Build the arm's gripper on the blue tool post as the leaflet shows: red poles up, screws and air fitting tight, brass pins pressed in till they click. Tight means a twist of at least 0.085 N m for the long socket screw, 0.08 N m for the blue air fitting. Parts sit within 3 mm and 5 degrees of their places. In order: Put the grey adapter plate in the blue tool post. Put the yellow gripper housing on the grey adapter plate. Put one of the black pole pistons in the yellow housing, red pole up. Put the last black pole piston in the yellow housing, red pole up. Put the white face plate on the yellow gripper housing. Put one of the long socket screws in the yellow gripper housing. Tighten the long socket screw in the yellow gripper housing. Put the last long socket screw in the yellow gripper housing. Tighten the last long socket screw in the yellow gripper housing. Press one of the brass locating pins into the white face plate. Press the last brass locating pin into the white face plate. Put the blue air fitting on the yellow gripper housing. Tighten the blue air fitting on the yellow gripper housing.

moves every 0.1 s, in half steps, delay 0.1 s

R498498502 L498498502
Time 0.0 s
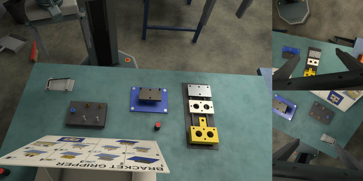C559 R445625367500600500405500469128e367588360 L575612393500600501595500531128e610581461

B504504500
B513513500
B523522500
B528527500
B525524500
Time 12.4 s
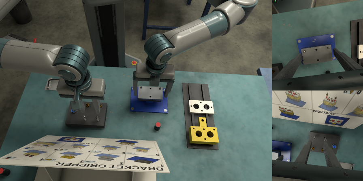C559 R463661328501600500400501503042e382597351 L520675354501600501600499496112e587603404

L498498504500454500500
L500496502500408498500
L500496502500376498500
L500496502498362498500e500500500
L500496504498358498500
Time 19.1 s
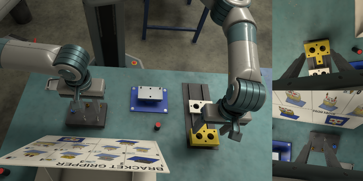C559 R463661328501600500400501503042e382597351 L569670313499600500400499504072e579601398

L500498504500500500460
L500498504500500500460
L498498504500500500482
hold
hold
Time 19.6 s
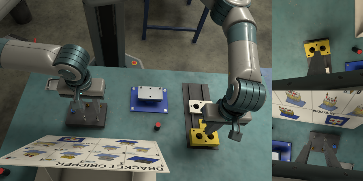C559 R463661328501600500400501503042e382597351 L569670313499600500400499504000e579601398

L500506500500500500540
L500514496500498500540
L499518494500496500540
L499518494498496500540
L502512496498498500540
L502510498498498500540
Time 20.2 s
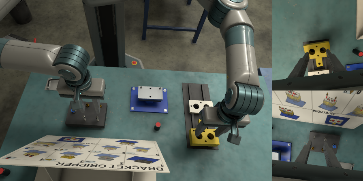C559 R463661328501600500400501503042e382597351 L569672312499600500400499502075e577603397

L500504500
L498502502500500500500
hold
hold
hold
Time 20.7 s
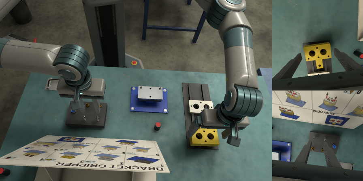C559 R463661328501600500400501503042e382597351 L569674311499600500400499501115e576603397

L500508504
L500520504
L500530504
L500532504
L500524504
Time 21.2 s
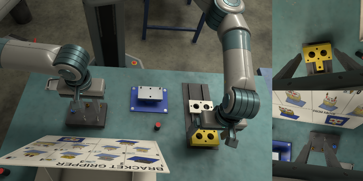C559 R463661328501600500400501503042e382597351 L569678311499600500400499501115e576605397

L498516504
L498508504
hold
hold
L500498504500500500460
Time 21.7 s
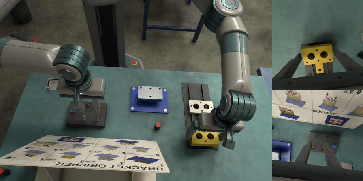C559 R463661328501600500400501503042e382597351 L569681311499600500400499501115e575607397

L500498504500500500460
L500498504500500500460
L500498504500500500490
L500496504500500500490
L500488504500500500490
L500476504
L500460504
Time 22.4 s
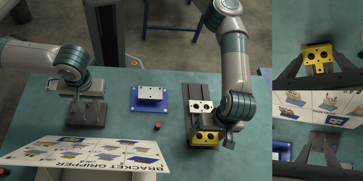C559 R463661328501600500400501503042e382597351 L569680311499600500400499502099e575607397

L498446504
L498442504
L498448504
L500466504
hold
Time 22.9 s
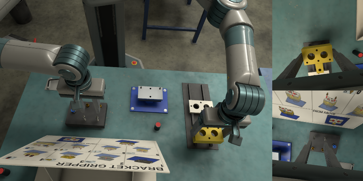C559 R463661328501600500400501503042e382597351 L569671311499600500400499501099e576602397

hold
hold
L487494515
L473490527
L452486547
L436480563
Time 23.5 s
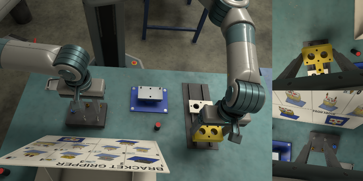C559 R463661328501600500400501503042e382597351 L568669312500600500400500502099e578601398

L419476576500502502500
L410474585
L404476588e528488517
L403478590e517488512
L403480590
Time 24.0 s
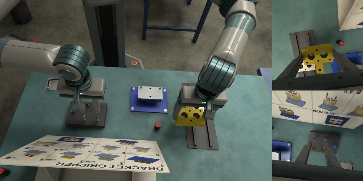C559 R463661328501600500400501503042e382597351 L551665326500600499400500502099e588600404

L405480590
L404484588502502502500
L406486586
L413492579
L424498568
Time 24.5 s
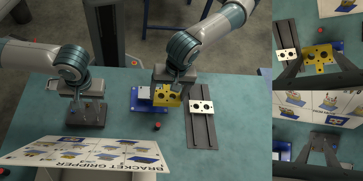C559 R463661328501600500400501503042e382597351 L531662344499600499400499503099e590598406

L445506550
L463512534
L482512518
L491510509
L498506504
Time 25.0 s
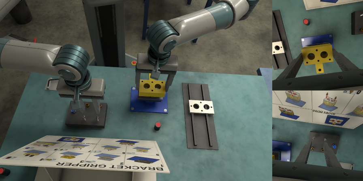C559 R463661328501600500400501503042e382597351 L519664354499600500400499503099e588599404

hold
hold
hold
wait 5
L500500502
L500502502
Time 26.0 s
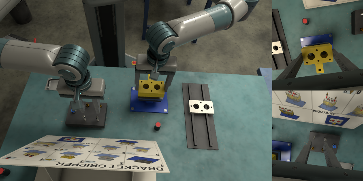C559 R463661328501600500400501503042e382597351 L519665354499600500400499503099e588600404

L500506502
L500506502
L500508502
L500508502
hold
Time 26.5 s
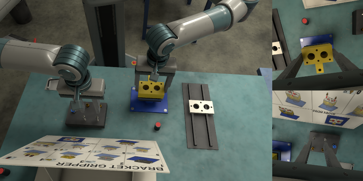C559 R463661328501600500400501503042e382597351 L519667354499600500400499503099e588601404

hold
L500498502
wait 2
L500502502
L500506502
L500506502
hold
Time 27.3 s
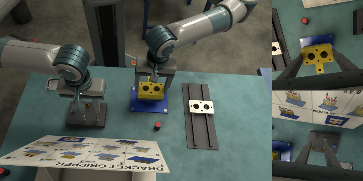C559 R463661328501600500400501503042e382597351 L519668354499600500400499503099e588602404

L500500502
hold
L500500502500500500500
hold
L500502502500500500514
L500502502500500500513
hold
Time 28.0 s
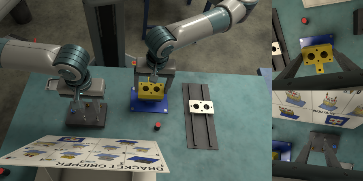C559 R463661328501600500400501503042e382597351 L519668354499600500400499503113e588602404

hold
L500496504500526500500
L500496504500570500500
L500496502500610500500
L500496502500632500500
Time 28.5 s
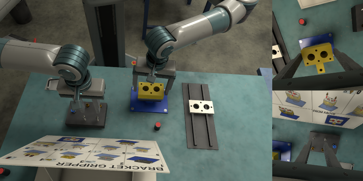C559 R463661328501600500400501503042e382597351 L519669354499600500402499517112e588602404

L500496502500640500500
L500496502500644500500
L500496504500646502500
L502496504500644502500
L502496502500644502500
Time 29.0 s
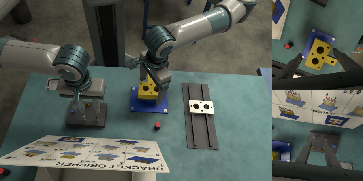C559 R463661328501600500400501503042e382597351 L519668354500600501461499592112e588601404

L520498504500644496500e502494502
L538490500499624494500e509484505
L558476494497584492500
R514502499 L516504498500498502500 B500500500
R514500495
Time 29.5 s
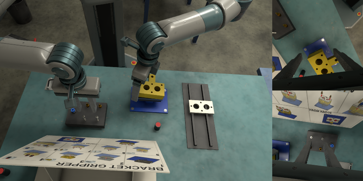C559 R461660329501600500400501504042e382597351 L510666358495600503541499591117e587601404

hold
hold
hold
hold
hold
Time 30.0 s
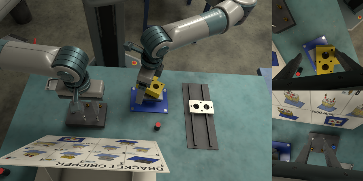C559 R462661328501600500400501504042e381597351 L511668355494600502532500595112e586602402

L503494508498500500504
L501488510
L499474512
L501460512
L503450510
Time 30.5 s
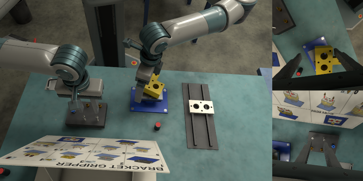C559 R462661328501600500400501504042e380597352 L511666356494600501532501595116e586601403

L507446507502498500506
L507452507502488500500
L509462505502476502500
L509476505502466502500
L509484505502460502500
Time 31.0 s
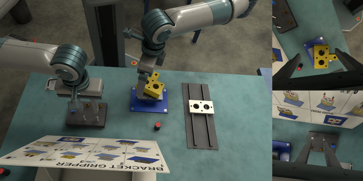C559 R462661328501600500400501504042e380597352 L512656358494600501527500596122e587596403

L509490505502456502500
L511492505502456502500
L511494505502456502500
L509496505502456502500
L507500505502454502500
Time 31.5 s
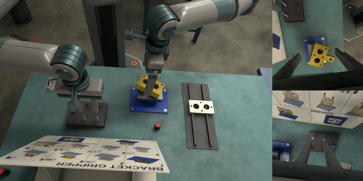C559 R462661328501600500400501504042e380597352 L514654358492600501496499600122e589594405

L507502505500454504500
L506504503500454504500
L508504503502454504500
L508504503502456502500
L508504503502456502500
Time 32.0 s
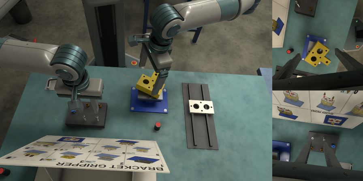C559 R462661328501600500400501504042e380597352 L515655359490599499463497593122e592595407

L507506505502456502500
L507506505502454502500
L507506505502454502500e507500505
L506506503502454502500
L508506503502454504500
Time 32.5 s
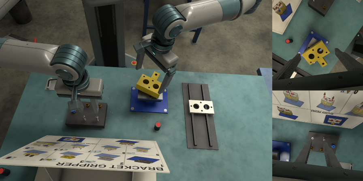C559 R462661328501600500400501504042e380597352 L517656359489599497435495576122e594596409

L508508503500456504500
L508508503500458502500
L506506503500462502500
L504502502502472502500
hold
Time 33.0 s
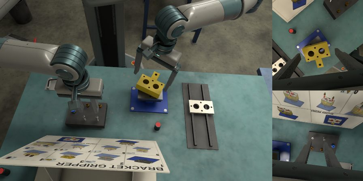C559 R462661328501600500400501504042e380597352 L518658359488599494414493551122e596596410

L500500502
hold
hold
hold
L502506500500498500500
L504514498502496500500
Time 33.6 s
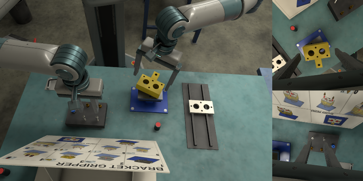C559 R462661328501600500400501504042e380597352 L518659359488599495411492545122e596597411

L502526498
L500532498502496500500
L498532500
L498526500
L498518502
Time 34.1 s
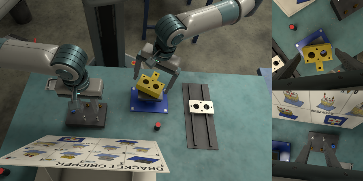C559 R462661328501600500400501504042e380597352 L519664358488599496410491543122e596600410

L498512502
L498506502
hold
hold
L500498502500500500460
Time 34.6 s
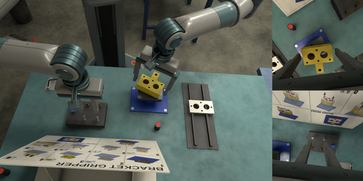C559 R462661328501600500400501504042e380597352 L518667358488599496410491543122e595602410

L500498502500500500460
L500498502500500500460
L500498502500500500490
L500498502500500500490
L498496502501500494490
L498492502503500488500
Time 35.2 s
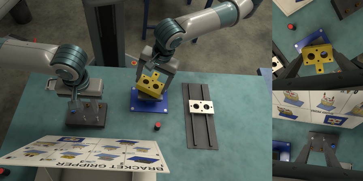C559 R462661328501600500400501504042e380597352 L518667358488599496410491543099e595602410

L498490502504500483500
L498488502504500481500
L498488502
L498488502501500492500
L500490502
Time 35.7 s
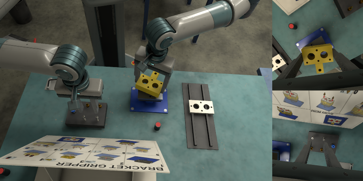C559 R462661328501600500400501504042e380597352 L518665358499600499409499542099e590598406

hold
hold
hold
L502496498500488500500
L501498494500476500500
L503498490500466500500
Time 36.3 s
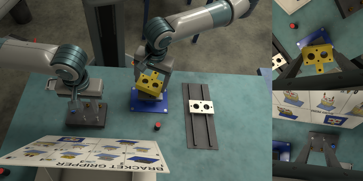C559 R462661328501600500400501504042e380597352 L518665358500600499408500539099e589597405

L503498490500464500500
L503496490500464500500
L503496490500464500500e498496498
L503496490500468500500e496498496
L503498492498472500500
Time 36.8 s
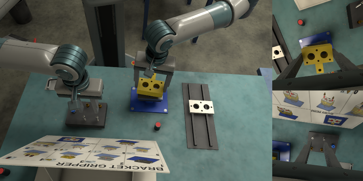C559 R462661328501600500400501504042e380597352 L519665355500600499401500514099e588597404

L502498496
hold
L502496502500498500500
hold
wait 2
L500500502
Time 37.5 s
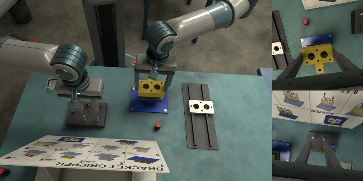C559 R462661328501600500400501504042e380596352 L519665354500600499400500505099e588597404

L500504502
L500508502500498502500
L500508502
L502508502
L502508502500500500500
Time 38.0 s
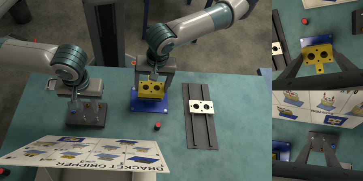C559 R462661328501600500400501504042e380596352 L519666354499600499400499504099e588598404

hold
hold
hold
hold
L500504502
L500508502
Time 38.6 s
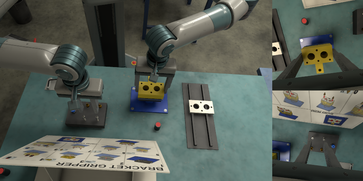C559 R462661328501600500400501504042e380596352 L519667354499600500400499504099e588599404

hold
hold
hold
L500502502500500500514
L500502502500500500513
hold
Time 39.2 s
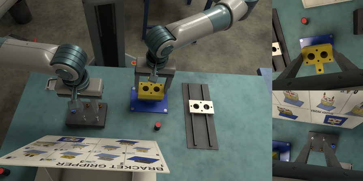C559 R462661328501600500400501504042e380596352 L519668354500600499400500504101e588599404

hold
L500488504
L500472504
R508498503 L508452503
R522502500 L520434502
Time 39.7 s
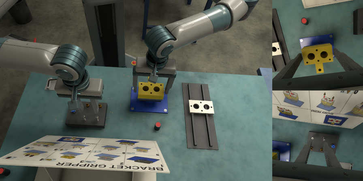C559 R462661328501600500400501504042e380596352 L519667354499600499400499504112e588599404

R548506497 L548434499500500500504
R576510494 L584452496
R600512492 L616476494
R616514490 L632494493
R622514490 L636504492
